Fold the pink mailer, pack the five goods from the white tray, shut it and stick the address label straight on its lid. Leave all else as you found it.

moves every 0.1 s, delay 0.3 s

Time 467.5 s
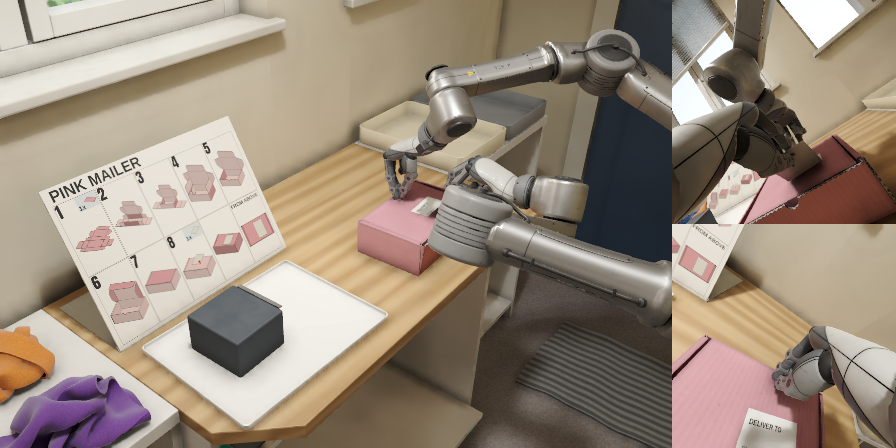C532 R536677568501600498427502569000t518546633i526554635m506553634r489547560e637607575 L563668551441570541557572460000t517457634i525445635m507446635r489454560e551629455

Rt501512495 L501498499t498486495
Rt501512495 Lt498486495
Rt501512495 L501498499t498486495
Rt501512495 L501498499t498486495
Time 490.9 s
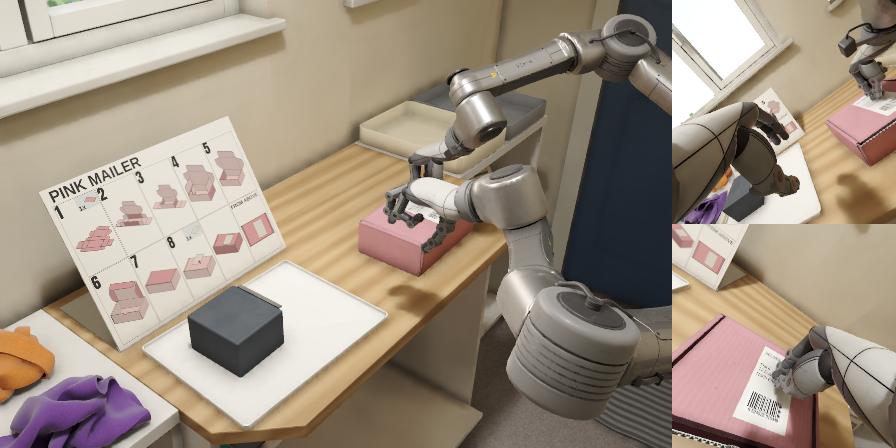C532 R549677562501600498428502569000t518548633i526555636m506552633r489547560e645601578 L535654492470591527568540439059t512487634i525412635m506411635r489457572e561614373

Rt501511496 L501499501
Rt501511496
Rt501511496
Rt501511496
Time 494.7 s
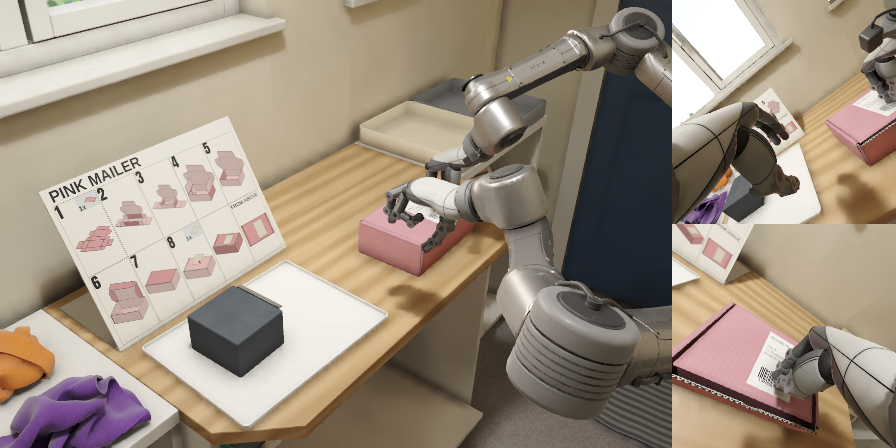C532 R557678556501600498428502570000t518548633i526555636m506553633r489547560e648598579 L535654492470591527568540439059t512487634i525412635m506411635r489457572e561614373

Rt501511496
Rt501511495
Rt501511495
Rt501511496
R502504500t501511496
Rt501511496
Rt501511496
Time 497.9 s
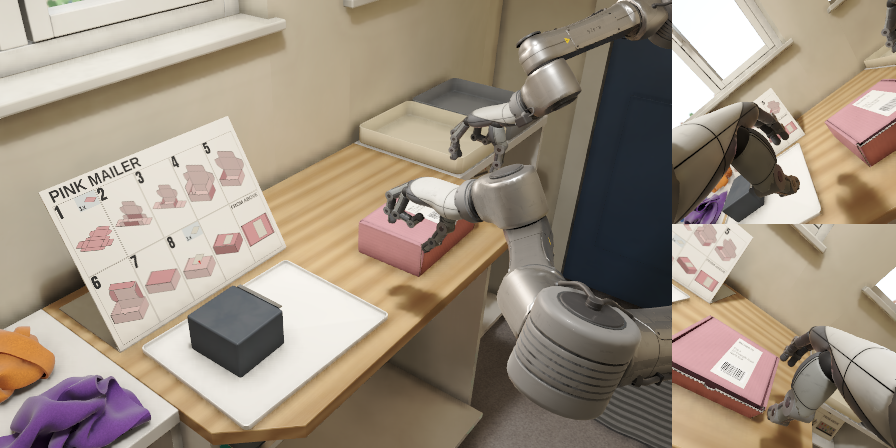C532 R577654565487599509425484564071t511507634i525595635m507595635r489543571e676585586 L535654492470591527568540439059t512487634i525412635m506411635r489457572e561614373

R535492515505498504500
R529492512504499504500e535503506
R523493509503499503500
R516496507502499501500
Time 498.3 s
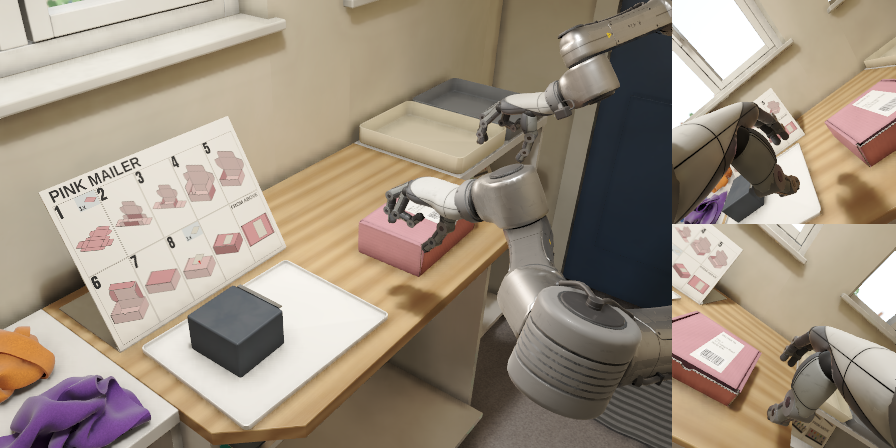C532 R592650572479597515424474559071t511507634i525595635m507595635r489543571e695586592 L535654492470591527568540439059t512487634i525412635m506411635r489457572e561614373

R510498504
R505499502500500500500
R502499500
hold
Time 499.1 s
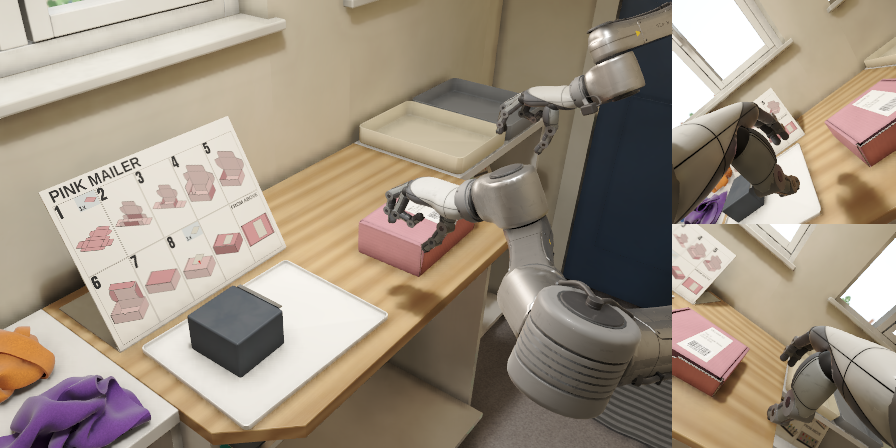C532 R599648576475595518424470557071t511507634i525595635m507595635r489543571e706588593 L535654492470591527568540439059t512487634i525412635m506411635r489457572e561614373

hold
hold
hold
hold
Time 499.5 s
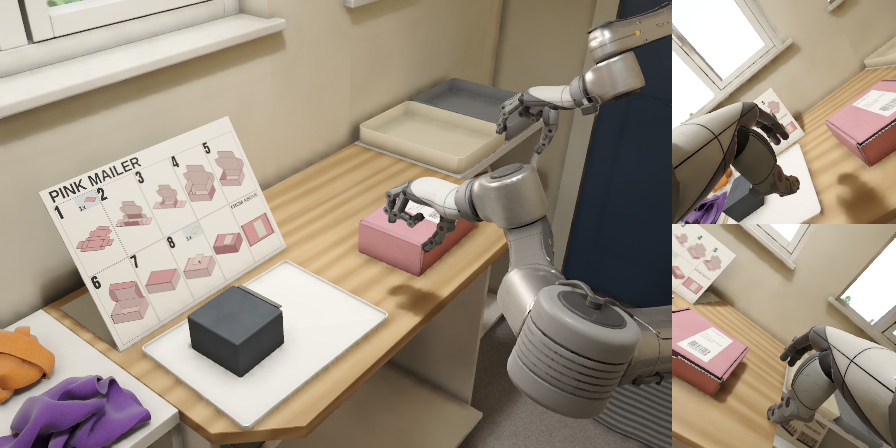C532 R599648576476595518424470557071t511507634i525595635m507595635r489543571e706588593 L535654492470591527568540439059t512487634i525412635m506411635r489457572e561614373

hold
hold
hold
hold
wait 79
done
